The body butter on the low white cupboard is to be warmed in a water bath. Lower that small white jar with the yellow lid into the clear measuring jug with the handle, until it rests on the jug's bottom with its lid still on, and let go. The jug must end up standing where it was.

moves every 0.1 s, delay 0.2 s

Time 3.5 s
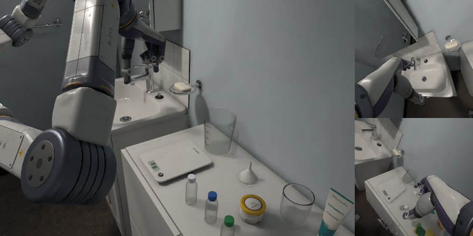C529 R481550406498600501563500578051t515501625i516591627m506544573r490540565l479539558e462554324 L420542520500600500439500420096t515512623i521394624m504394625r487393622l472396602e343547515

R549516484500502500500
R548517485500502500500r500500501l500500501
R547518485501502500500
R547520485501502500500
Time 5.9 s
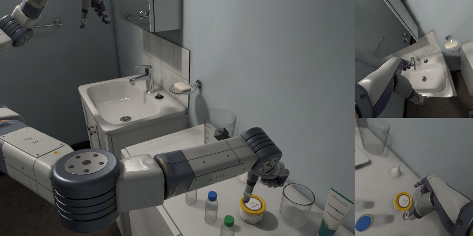C529 R552622384494600506571500570058t515497625i516596626m506544575r490540566l478539559e466567327 L420542520500600500439500420096t515512623i521394624m504394625r487393622l472396602e343547515

hold
R500502500
R501514500
R503526499
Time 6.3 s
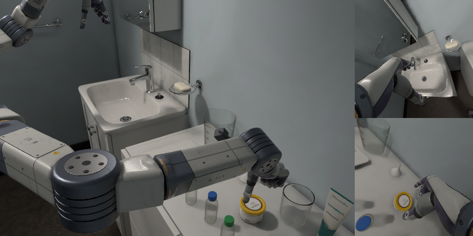C529 R551622384494600506571500570058t515497625i516596626m506544575r490540566l478539559e466567327 L420542520500600500439500420096t515512623i521394624m504394625r487393622l472396602e343547515

R503528498
R502523499t500501500i500499500
R500517500t500504501i500496501m500500499
R500512500t500503500i500496500
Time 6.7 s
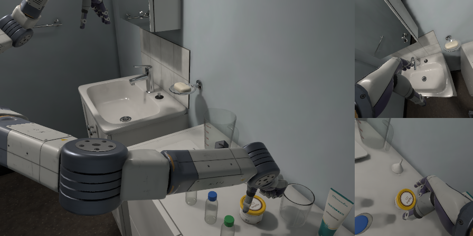C529 R552632383494600506571500570058t515497625i516596626m506544575r490540566l478539559e468562330 L420542521500600500439500420096t515512623i521394624m504394625r487393622l472396602e343547515

R500507500t500503499
R500504500
R500502500t499500500i500499500
Ri499500500
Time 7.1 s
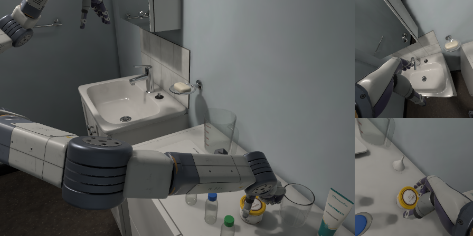C529 R552636383494600506571500570052t515501625i516592626m506544574r490540566l478539559e469562332 L420542520500600500439500420096t515512623i521394624m504394625r487393622l472396602e343547515

hold
Rt500511500i499490500
Rt500510500i500490500
Rt500509499
Rt501499500i501501500
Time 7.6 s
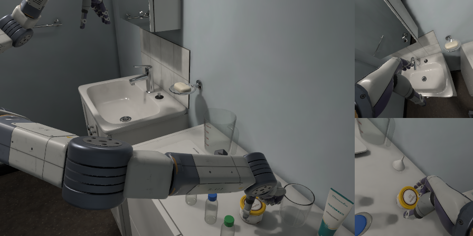C529 R552637383494600506571500570050t514503625i515590626m506544574r490540566l478539559e469562332 L420542520500600500439500420096t515512623i521394624m504394625r487393622l472396602e343547515

Rt501504500i501496500m500500498r500500498l501500499
Rt501508500i501492500m500500497r500500497l501500497
Rm500500497
Rt500511500i500489500m500500497r500500497l501500497
Rt500511500m500500497r500500497
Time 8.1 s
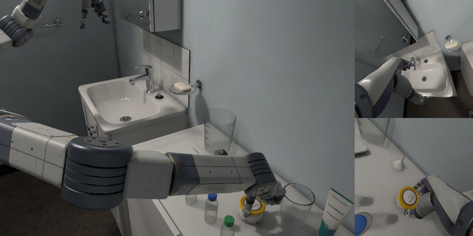C529 R552637383494600506571500570044t515506624i515587626m506544572r490540564l479539557e469562332 L420542520500600500439500420096t515512623i521394624m504394625r487393622l472396602e343547515

Rm500500497l500500498
Rm500500497r500500497l500500498
R500499500t500515499i501485499m500500497l500500498
R500496500t501516499i502484499m500500497r500501497l500501498
R500490500m501500497l500501498
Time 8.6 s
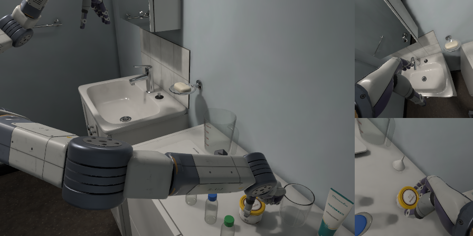C529 R552637383494600506571500570044t515507625i515586626m506544567r490540560l479539554e469562332 L420542520500600500439500420096t515512623i521394624m504394625r487393622l472396602e343547515

R500484501499500499500i502484499
R500477501498500498500m500501498r500501499l500501499
R499469501498500498500
R499462502498500498500
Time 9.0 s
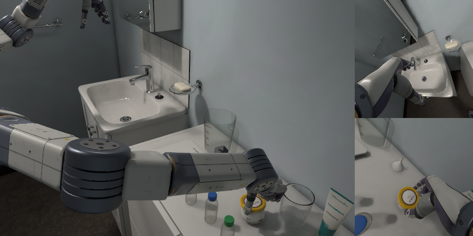C529 R552633383494600505571500570043t515507624i515586626m507544564r490541558l478540552e468563330 L420542520500600500439500420096t515512623i521394624m504394625r487393622l472396602e343547515

R499456503498500498500t501516499r499501499l500501499
R499452505497500498500
R498453508497500497500e499489500
R496453514497500497500e500479503
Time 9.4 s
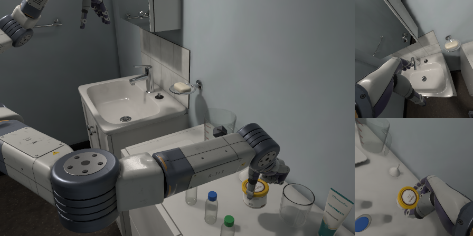C529 R552618384498600502571500570043t515507624i516586626m506545563r490541557l478541551e466567326 L420542520500600500439500420096t515512623i521394624m504394625r487393622l472396602e343547515

R495458520497500498500
R495461528497500497500
R493470536497500497500
R492479542498500498500
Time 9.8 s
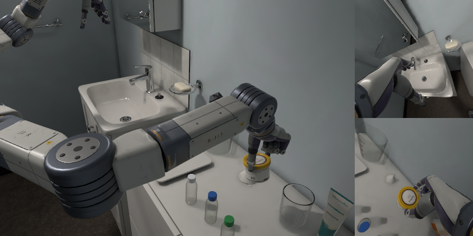C529 R551599389502600498571500570043t515507624i516586626m506545563r490542556l478542551e466558328 L420542520500600500439500420096t515512623i521394624m504394625r487393622l472396602e343547515

R492485546498500498500
R492491546498500497500
R492494546497500497500
R491496548497500497500
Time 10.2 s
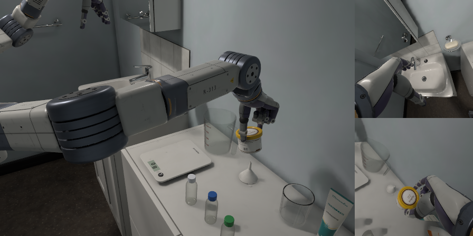C529 R548589406505600494571501570043t515507624i516586626m506545563r490542556l478542551e467542337 L420542520500600500439500420096t515512623i521394624m504394625r487393622l472396602e343547515

R491498547498500497500
R492500547498500497500
R492502546498500497500
R492503547498500497500
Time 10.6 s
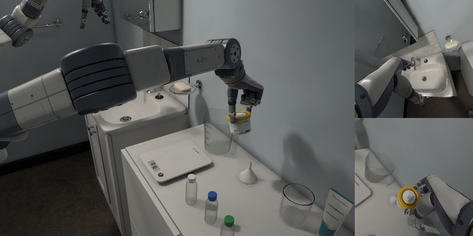C529 R545588426510599490571500570043t515507624i516586626m506545563r490542556l478542551e469532352 L420542520500600500439500420096t515512623i521394624m504394625r487393622l472396602e343547515

R491504547497500497500
R491504546
R492504542
R494504536
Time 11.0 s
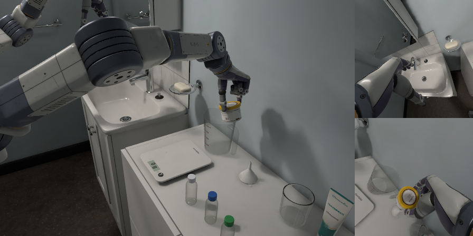C529 R541589446514598486571500570043t515507624i516586626m506545563r490542556l478542551e469527370 L420542520500600500439500420096t515512623i521394624m504394625r487393622l472396602e343547515

R495504530e501507525
R496503524e502509518
R497503517
R498501511
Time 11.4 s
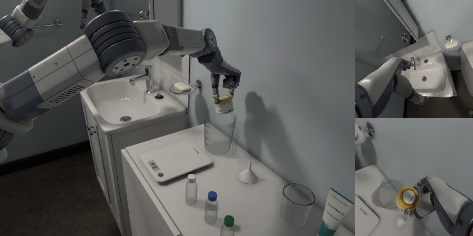C529 R538591462514598485571501570043t515507624i516586626m506545563r490542556l478542551e469528385 L420542521500600500439500420096t515512623i521394624m504394625r487393622l472396602e343547515

R499500505
hold
hold
hold
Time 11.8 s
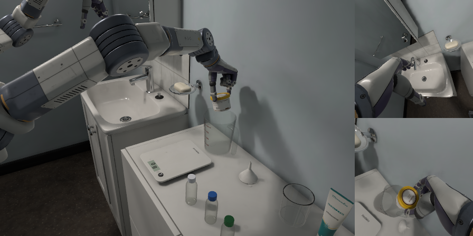C529 R537592467514598485572500570043t515507624i516586626m506545563r490542556l478542551e469529389 L420542521500600500439500420096t515512623i521394624m504394625r487393622l472396602e343547515

Rt502516499i500484499r500501499
hold
R500498499
hold
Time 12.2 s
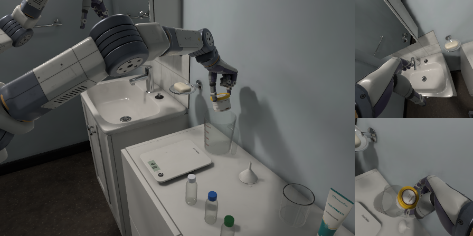C529 R537593467514598485571500570043t515507624i515586626m506545563r490542556l478542551e469530389 L420542520500600500439500420096t515512623i521394624m504394625r487393622l472396602e343547515

hold
hold
hold
Rt499516499
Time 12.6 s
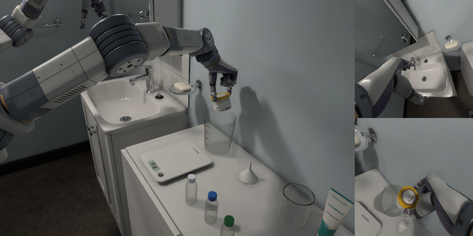C529 R538592467514598485571500570043t517507625i514585626m506545563r490543555l478542551e469529389 L420542520500600500439500420096t515512623i521394624m504394625r487393622l472396602e343547515

hold
hold
hold
R501507500
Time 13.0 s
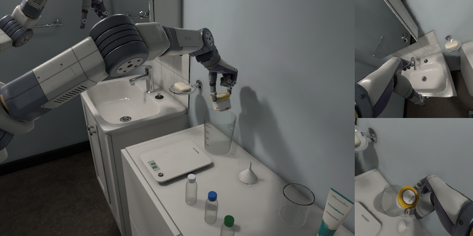C529 R538592467514598485571500570043t516507624i514585626m506545563r490543555l478542551e469529389 L420542520500600500439500420096t515512623i521394624m504394625r487393622l472396602e343547515

R502517500
R502527499
R501532500
R500536500
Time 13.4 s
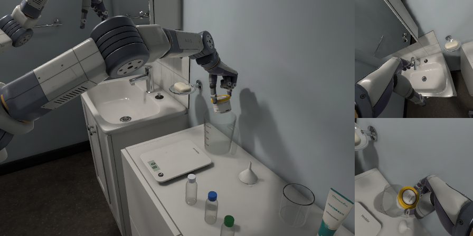C529 R538596467514598485571500570043t516507624i514586626m506545563r490543555l478542551e470531389 L420542520500600500439500420096t515512623i521394624m504394625r487393622l472396602e343547515

R499536500
R499535500
R499533500
R500529500
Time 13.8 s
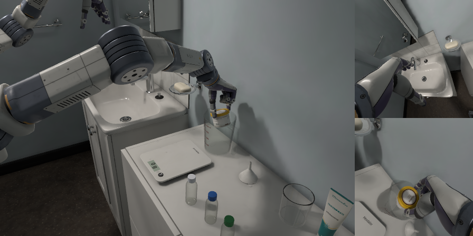C529 R538610467514598485571500570043t516507624i514585626m506545563r490543555l478542551e472536391 L420542520500600500439500420096t515512623i521394624m504394625r487393622l472396602e343547515

R500525500
R500522500
R499518500t499516499i502484499
R499515500
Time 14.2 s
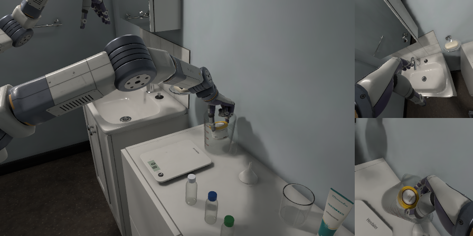C529 R538623467514598485571500570043t516507624i514585626m506545563r490543555l478542551e473541394 L420542520500600500439500420096t515512623i521394624m504394625r487393622l472396602e343547515

R500512500
R500509500e499502507
R500508500e498500508
R500506500e498499507
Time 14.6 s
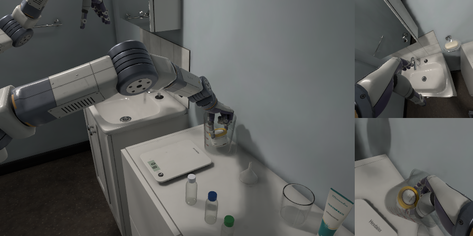C529 R538631467514598485571500570043t514507624i515586626m506545563r490543555l478542551e474544396 L420542520500600500439500420096t515512623i521394624m504394625r487393622l472396602e343547515

R500506500e498500506
R500505500e498499505
R500504500
Rt503515499
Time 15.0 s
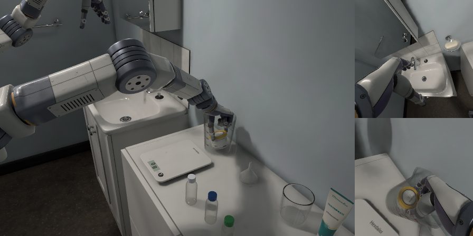C529 R538633467514598486571500570043t513508624i515585626m506545563r490543555l478542551e473544399 L419542520500600500439500420096t515512623i521394624m504394625r487393622l472396602e343547515

hold
hold
Rt502512499i500488499
R500500500t500504500i500496500
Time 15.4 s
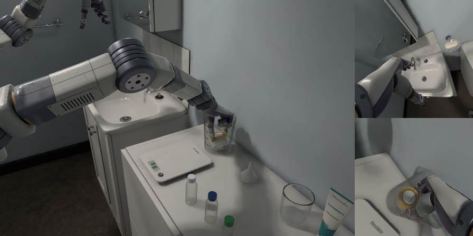C529 R538633467514598486571500570043t514508624i515585626m506545563r490543555l478542551e472544399 L420542520500600500439500420096t515512623i521394624m504394625r487393622l472396602e343547515

Rt499499500i500501500
Rt499497500i500503500e501502497
Rt500495500i501505500
R500499499t501485499i501516499m500499505r500499504l501498503
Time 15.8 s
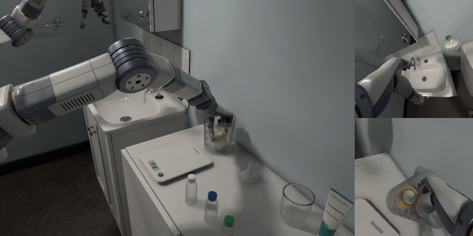C529 R538633467514598485571500570043t514507625i515586626m506545563r490543555l478542551e473544399 L420542520500600500439500420096t515512623i521394624m504394625r487393622l472396602e343547515

Rt502482498i501517498m500499506l500499503
Rt502480497i501519496m500500506r500498507l501498506
Rt501480496i500520495m500500506r500499503l500499503
Rt501478495i500521494m500500505r500500502l501498503
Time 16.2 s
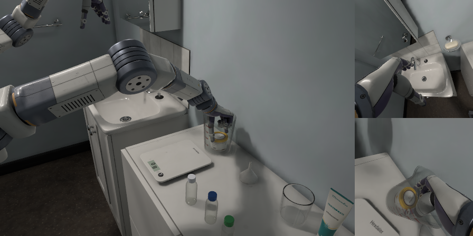C529 R538633467514598485571500570048t514504626i515589627m506544567r490542558l478541553e473544398 L420542520500600500439500420096t515512623i521394624m504394625r487393622l472396602e343547515

R500500501t501476494i500522494m500499504r500500502l501499503
Rt501474493
Rt500472492i500523494r500500502
Rt500494497i500506498r500500503l500500501
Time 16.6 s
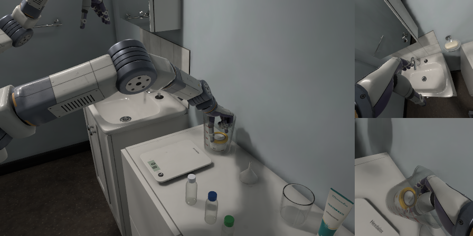C529 R538633467514598485571500570048t515504627i515589627m506544573r490541562l479539557e473544398 L420542520500600500439500420096t515512623i521394624m504394625r487393622l472396602e343547515

R500499500t500495498i500505498
R500498500t500503498i500498498
R500497500t499506499i500495499
R500496500t499504500i500497500r500500499e502501495
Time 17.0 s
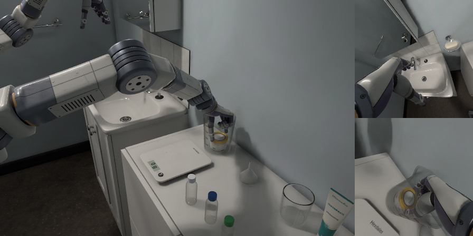C529 R538633467514598485571500570044t516506625i515587626m506543574r490541566l479539559e473544399 L420542520500600500439500420096t515512623i521394624m504394625r487393622l472396602e343547515

R500496500t500508500i500493500m500500498r500500498l500501499e503503493
R500496499t500509499i500492499m500500497r500500497l500501498
R500500500t500509499i500491499m500500497r500500497
R500502501t500508499i500493499m500500497r500500497l501500498
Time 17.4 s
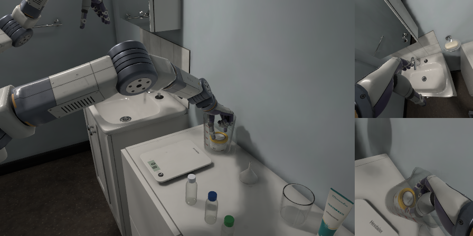C529 R538632467514598485571500570034t515513625i515580626m506543573r490541565l478539559e473544397 L420542520500600500439500420096t515512623i521394624m504394625r487393622l472396602e343547515

Rt501506499i501494499m500500497r500500497l501501498
Rt501505499i501495499r500501498l500501498
Rt501504499i501496499m500501498r500501498l500501498
Rt499494501i499507501m500500505r500500504l500499503
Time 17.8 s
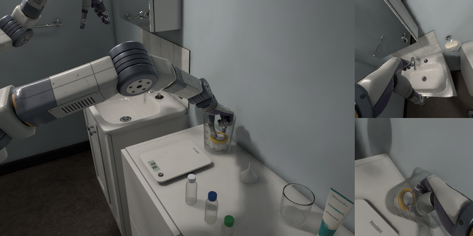C529 R538632467514598485571500570020t516523623i516571624m506543569r490541561l479540556e474545397 L420542521500600500439500420096t515512623i521394624m504394625r487393622l472396602e343547515

Rt499485501i499515501m500500506r500499505l501498503
Rt499486501
Rl500500502
Rr500500501
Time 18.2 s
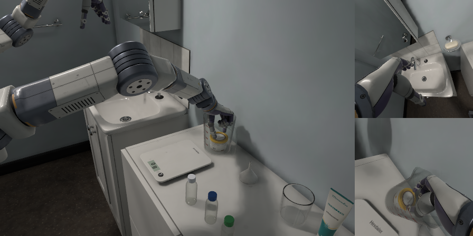C529 R538632467514598485571500570031t515515624i515579625m506543573r490540565l479539558e474545397 L420542520500600500439500420096t515512623i521394624m504394625r487393622l472396602e343547515

hold
R500495500t500505500i500498500
R500483500t500511500i500492500m500500499r500500499l500500499
R500470499t501517498i501485499m500500497r500500497l501500497
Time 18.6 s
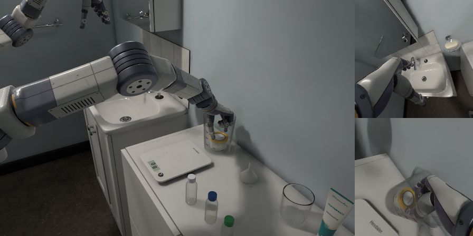C529 R538632467514598485571500570039t515510624i515583625m506544574r490540566l478539559e474545397 L420542520500600500439500420096t515512623i521394624m504394625r487393622l472396602e343547515

R500462499t500499500i499499500m500500499r500500499l501500500
R500459500i499504500m500500501r500500501
R500457500i499507501l500500502
R500455499501500501500
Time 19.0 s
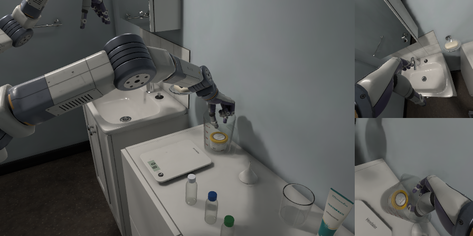C529 R538619467514598485571500570025t515520624i515575625m506544572r490540564l479539558e473540393 L420542520500600500439500420096t515512623i521394624m504394625r487393622l472396602e343547515

R498453496502500502500t500499500m500500501
R495453491504500504500t500493500i500507500
R491455483505500505500t500492500i500508500
R486458476505500505500e495483463
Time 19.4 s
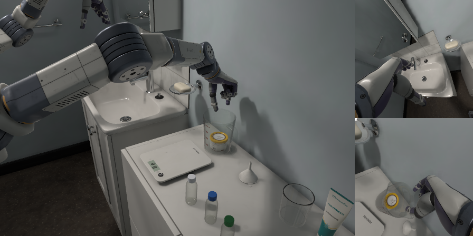C529 R537599466512598488571500570033t515514624i515580626m506544574r490540566l479539559e471533388 L420542521500600500439500420096t515512623i521394624m504394625r487393622l472396602e343547515

R482463469505500505500t500489500i500511500e493485457
R480469466505500505500t500493500i500507500e493491453
R479477466504499505500t501485500i501514499
R481482469503499505500t500492500i500507500
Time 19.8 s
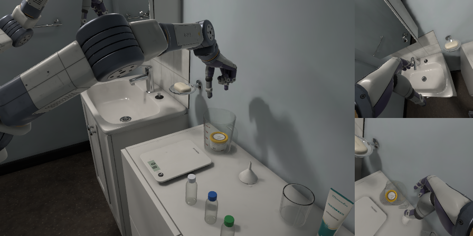C529 R531582455506600496572499570051t515502624i515592626m506544574r490540566l479539559e469526372 L420542520500600500439500420096t515512623i521394624m504394625r487393622l472396602e343547515

R484488473502500503500t500490499i500509498
R487491478
R489493483500500501500
R492495488
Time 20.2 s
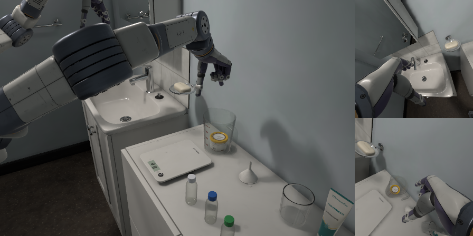C529 R523575443501600500571499570069t515490624i515603624m506544574r490540566l479539559e467527354 L420542520500600500439500420096t515512623i521394624m504394625r487393622l472396602e343547515

hold
hold
hold
hold
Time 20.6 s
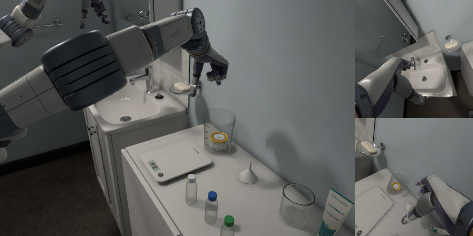C529 R520573439500600500571500570071t515488623i515605624m506544574r490540566l479539559e465528348 L420542520500600500439500420096t515512623i521394624m504394625r487393622l472396602e343547515

hold
hold
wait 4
R499500500
hold
